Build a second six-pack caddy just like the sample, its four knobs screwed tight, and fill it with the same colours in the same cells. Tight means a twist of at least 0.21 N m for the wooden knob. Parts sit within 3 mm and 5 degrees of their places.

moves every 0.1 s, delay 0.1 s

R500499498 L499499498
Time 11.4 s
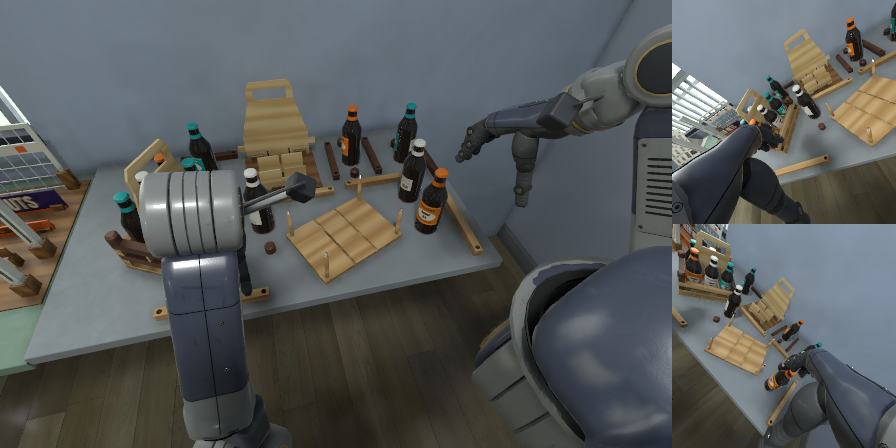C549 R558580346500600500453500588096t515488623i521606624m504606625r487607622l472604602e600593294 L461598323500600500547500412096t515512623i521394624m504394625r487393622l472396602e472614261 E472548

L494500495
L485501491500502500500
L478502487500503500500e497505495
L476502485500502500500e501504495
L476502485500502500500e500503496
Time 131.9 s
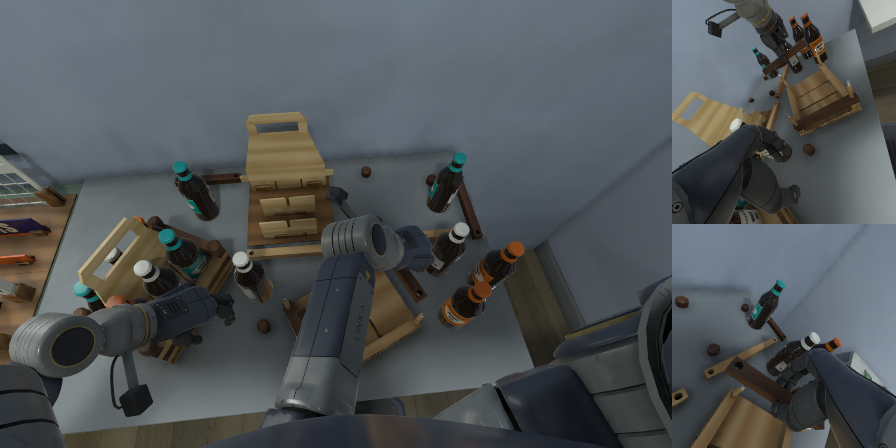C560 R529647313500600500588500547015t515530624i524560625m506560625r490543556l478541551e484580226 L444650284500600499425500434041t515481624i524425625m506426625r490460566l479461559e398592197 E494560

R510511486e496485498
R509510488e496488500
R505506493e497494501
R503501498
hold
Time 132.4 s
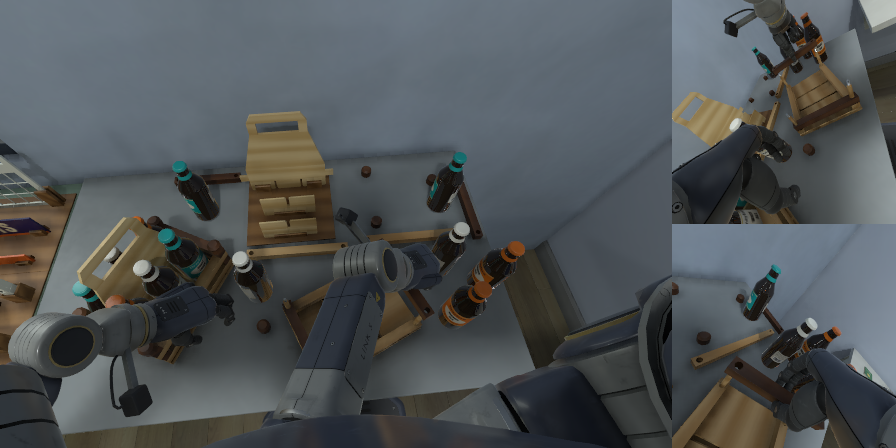C560 R532650308500600500588500547015t515530624i524560625m506560625r490543556l478541551e483574225 L444649284500600499425500434041t515481624i524425625m506426625r490460566l479461559e398592196 E494560

hold
hold
R501501500499500501500e497495504
R501502499e495491508
R501502499e495491507
R501502499e497494505
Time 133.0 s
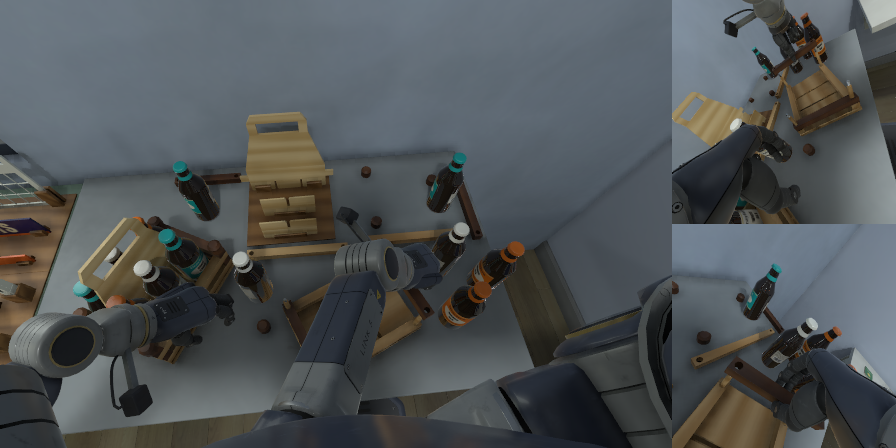C560 R532651308500600499588501547015t515530624i524560625m506560625r490543556l478541551e481572228 L443650284500600499425500434041t515481624i524425625m506426625r490460566l479461559e398592196 E494560

R501502500e499497503
R501503499t502514496i498490496
R501503499
R501503499
R501503500
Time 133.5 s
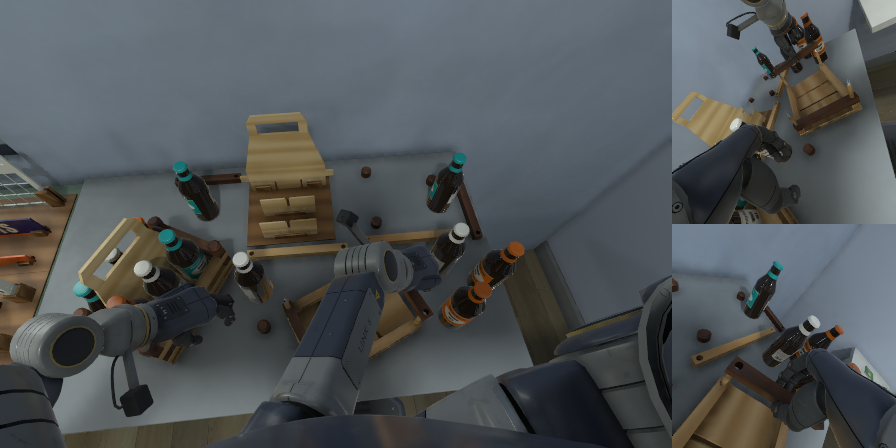C560 R532653308500600499588501547015t515530624i523559625m506560625r490543556l478541551e481572228 L444650284500600499425500434041t515481624i524425625m506426625r490460566l479461559e398592196 E494560

R500503500
R501504500
R502505499
R501505499
R501505499
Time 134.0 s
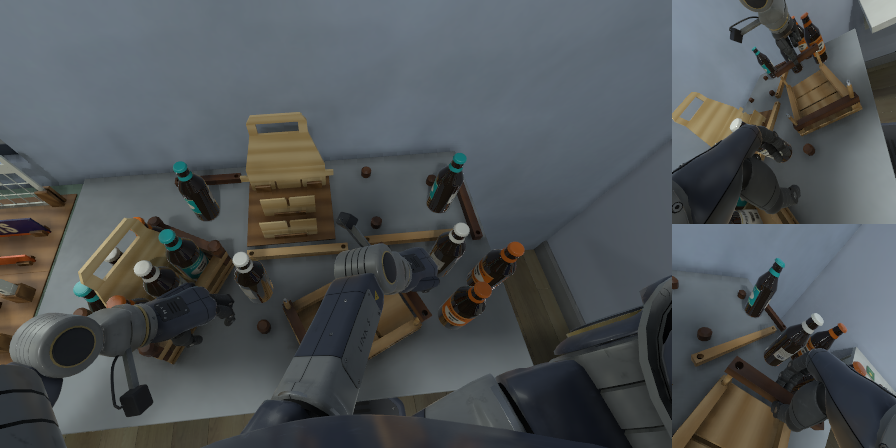C560 R532655308500600499588501547015t515530624i523559625m506560625r490543556l478541551e481574229 L444650284500600499425500434041t515481624i524425625m506426625r490460566l479461559e398592196 E494560

R501506499
R501506500
R501505500
R501505500
R501506499
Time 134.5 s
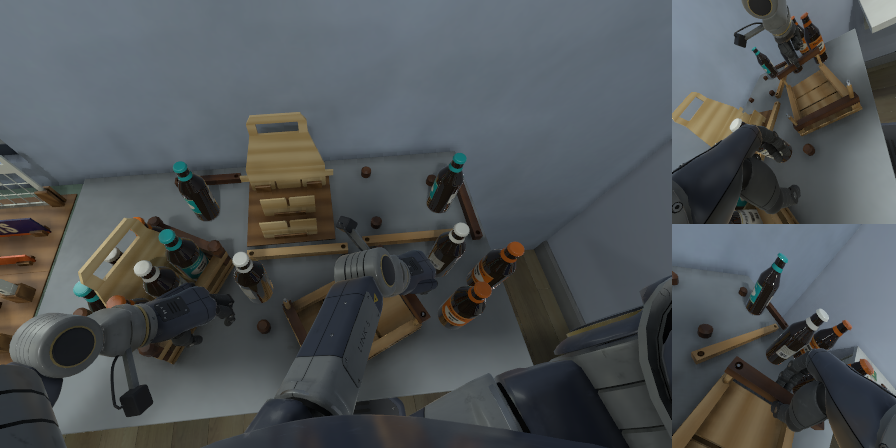C560 R532658308500600499588501547015t515530624i523559625m506560625r490543556l478541551e481575229 L444650284500600499425500434041t515481624i524425625m506426625r490460566l479461559e398592196 E494560

R501506499
R500505500
R500505500
R501505499
R501505499
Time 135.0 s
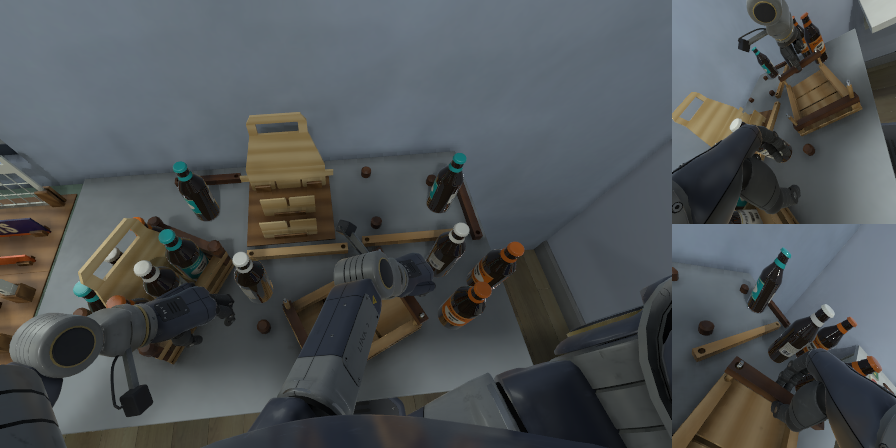C560 R532661308500600499588501547015t515530624i523559625m506560625r490543556l478541551e482578230 L443650284500600499425500434041t515481624i524425625m506426625r490460566l479461559e398592196 E494560

R500505499t501514496i499490497
R500505499
R501505498
R501505499
R501505499
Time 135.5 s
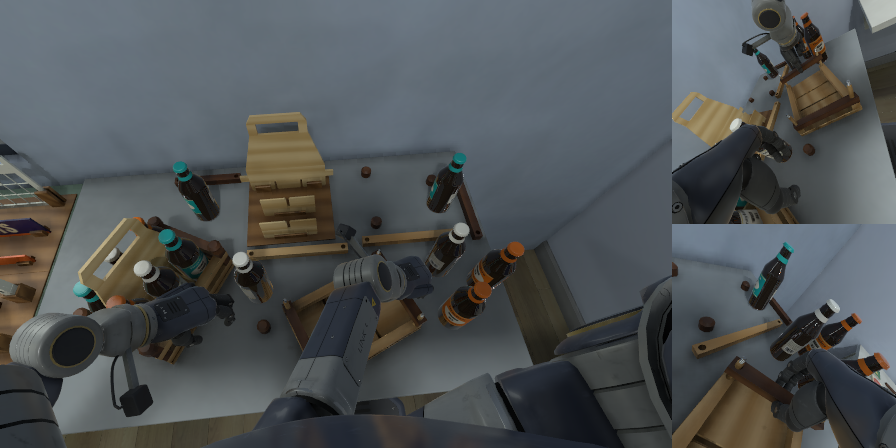C560 R532664308500600499588501547015t515530624i524559625m506560625r490543556l478541551e483580230 L443650284500600499425500434041t515481624i524425625m506426625r490460566l479461559e398592196 E494560

R501505499
R501505499
R501505499
R502506499
R501506500
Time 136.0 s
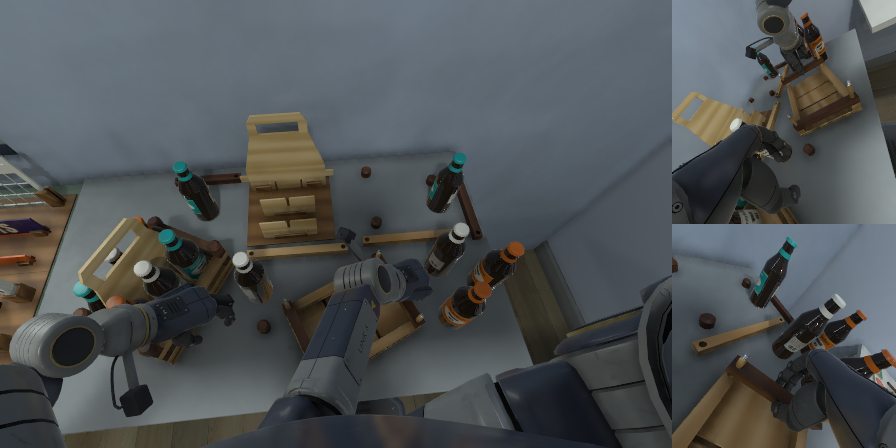C560 R532667308500600499588501547015t515530624i524559625m506560625r490543556l478541551e483581230 L443650284500600499425500434041t515481624i524425625m506426625r490460566l479461559e398592196 E494560

R501505500
R501505500
R501505499
R501505499
R501504499
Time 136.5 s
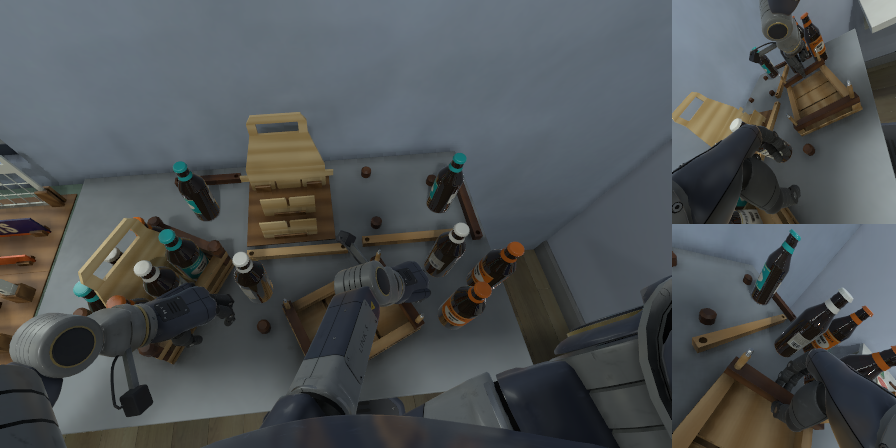C560 R532670308500600499588501547015t515530624i524559625m506560625r490543556l478541551e484583230 L444650284500600499425500434041t515481624i524425625m506426625r490460566l479461559e398592196 E494560

R501503500
hold
R501499499
hold
hold
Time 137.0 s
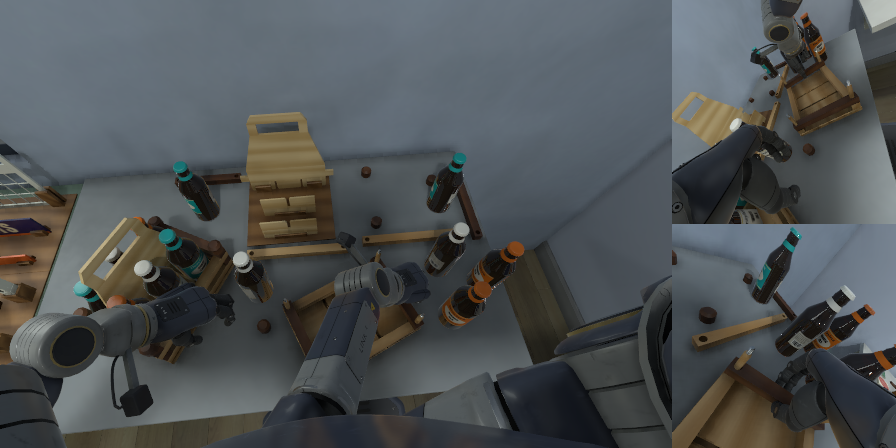C560 R532671308500600499588501547015t515529624i524559625m506560625r490543556l478541551e484584230 L444650284500600499425500434041t515481624i524425625m506426625r490460566l479461559e398592196 E494560

hold
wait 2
Rt500509498i499494498m500497499
Rt500502500i500499500m500499500
Rt500499500i500501500m500501500
Rt500498500i500503500m500503500
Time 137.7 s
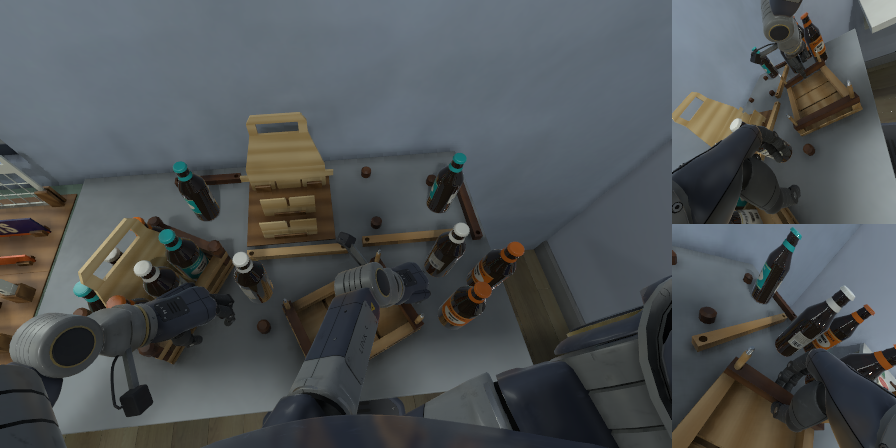C560 R532671308500600499588501547017t515528625i524560626m506560625r490543556l478541551e484584230 L444650284500600499425500434041t515481624i524425625m506426625r490460566l479461559e398592196 E494560

R500501500t500497500i500504500m500504500
Rt500494500i500509500m500508500r500499501l500499501
Rt500494500i500510500m500509500r500500503l501498503
Rt500496500m500507500r500499504l501498505
Rm500504500r500497504l500499503
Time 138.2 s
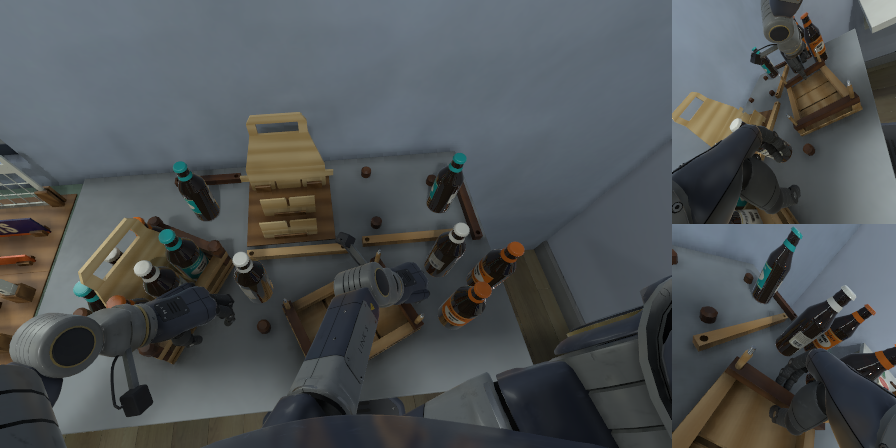C560 R532671308500600499588501547033t515522625i524570626m506570625r490542558l478540553e484584230 L444650284500600499425500434041t515481624i524425625m506426625r490460566l479461559e398592196 E494560

Rr500497504l500500502
Rr500498504l500500502
Rr500500502
R501496499r500500502
R501487499l500500502
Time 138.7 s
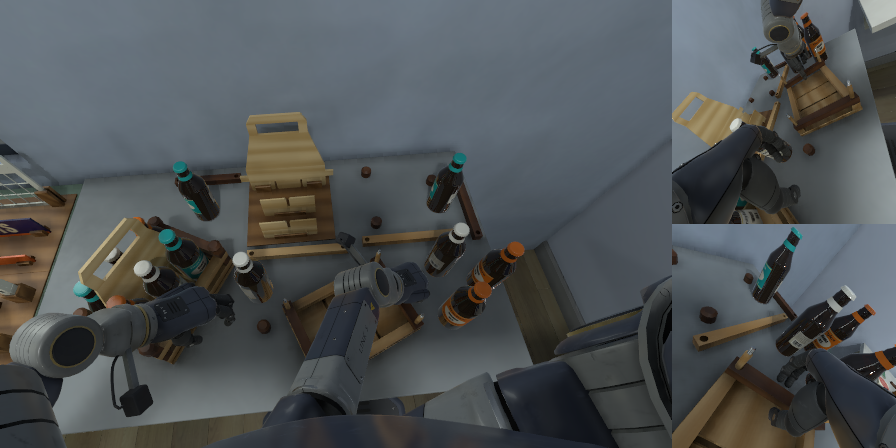C560 R532671308500600499588501547036t515521625i524572626m506572625r490539564l478539557e484583230 L444650284500600499425500434041t515481624i524425625m506426625r490460566l479461559e398592196 E494560

R501478500r500500502
R501471500r500501501
R500468500r500501501l501500501
R496468503500498500500
R491470506500494500500e496481496
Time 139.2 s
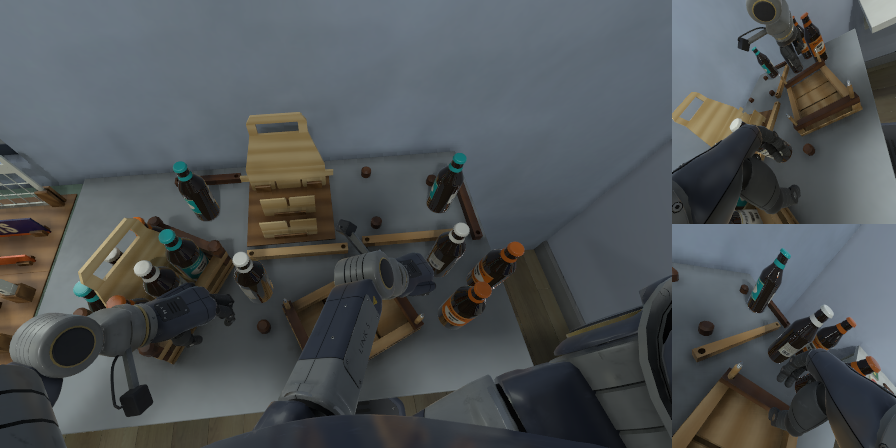C560 R532659308500600499588501547036t515521625i524572626m506572625r490540565l478539559e482577228 L444650284500600499425500434041t515481624i524425625m506426625r490460566l479461559e398592196 E494560

R486473509500490500500
R483477511500488500500
R483482511501488500500
R487487508501491500500
R494493504
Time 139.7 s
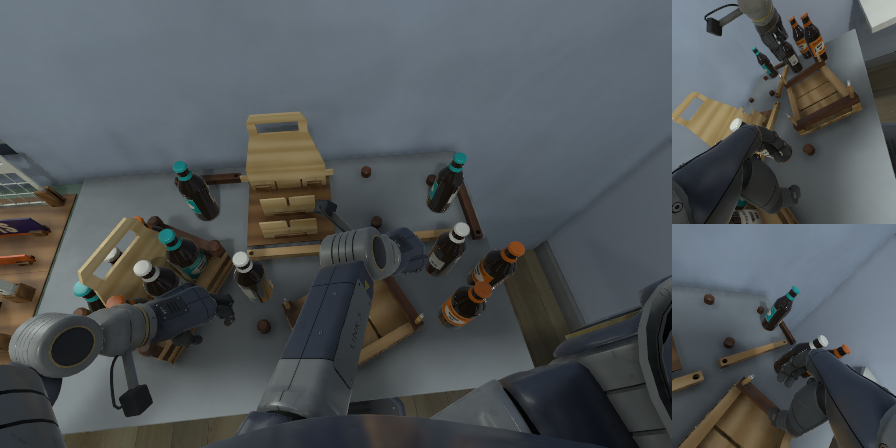C560 R523644314500600500577500564036t515521625i524572626m506572625r490540566l479539559e481568225 L444650284500600499425500434041t515481624i524425625m506426625r490460566l479461559e398592196 E494560

R499498501500499500500
hold
hold
R494500504500495500500t500502500i500499500
R486499509500491500500t501506499i499497499m500498499r500500499
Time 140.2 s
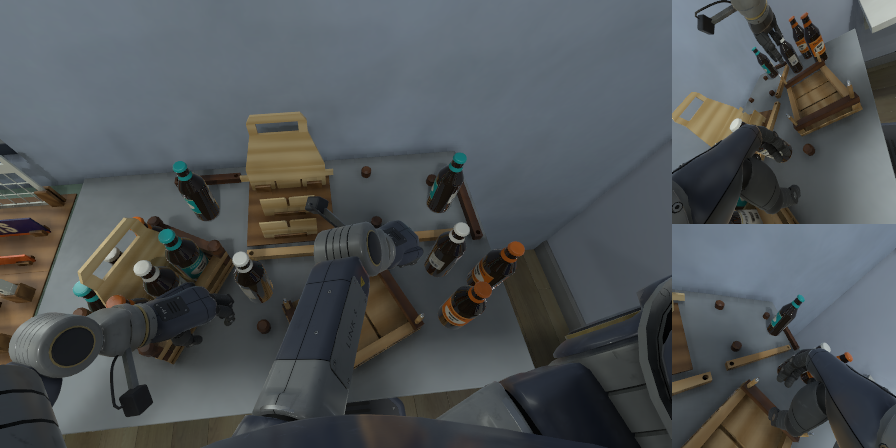C560 R521643315500600500574500567036t515521625i524572626m506572625r490540566l479539559e481568226 L444650284500600499425500434041t515481624i524425625m506426625r490460566l479461559e398592196 E494560

R482499512500489500500t500504500i500496500m500497500r500500501
R481499513500488501500t500504499i500498500m500498500r501500500e498497505
R479500513501486501500t500508498i500496499m500496499r500500498l500500498e498496505
R477500514501486500500t500501500i500499500m500499500r499500500l500500501e498497505
R476500514500485500500t500504500i500497500m500498500r499500499l500500499
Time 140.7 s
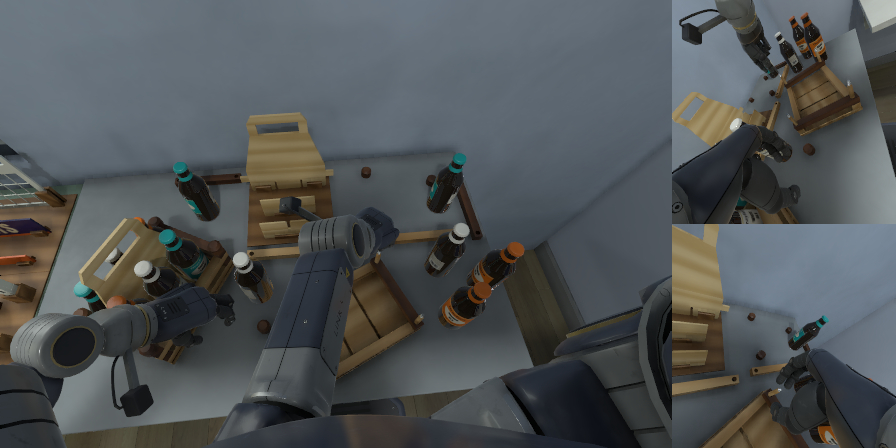C560 R509643323500600500556500583023t515530623i524567625m506568624r490540565l479539558e480567228 L444650284500600499425500434041t515481624i524425625m506426625r490460566l479461559e398592196 E494560

R475499515500484501500t500498501i500501501m500500501r500500501l500500501
R474499517501483501500t500497500i500501500
R473499518501483500500i500502500
R473500519500482500500t500497500e497506512
R473502520500482501500e499513513
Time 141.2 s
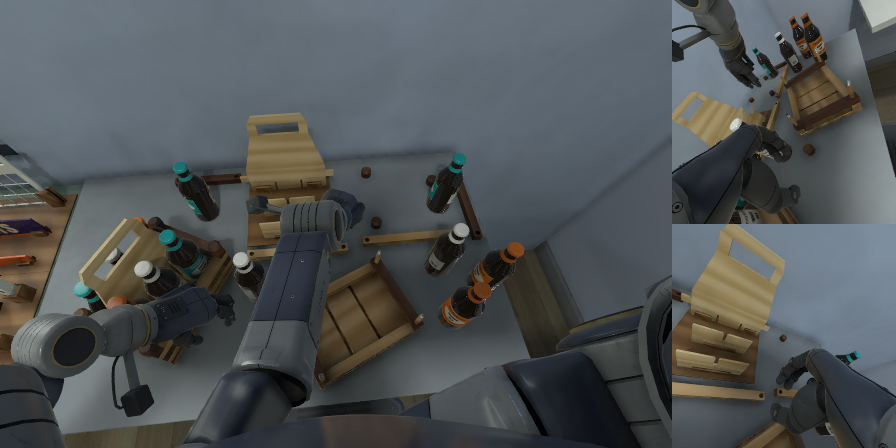C560 R494643333500600500526500596027t515526624i524568625m506568625r490540566l479539559e478567234 L444650284500600499425500434041t515481624i524425625m506426625r490460566l479461559e398592196 E494560

R473504521501483501500e500514515
R474506520501485500500
R477510519500486500500
R479512519500487501500
R484515515500489501500
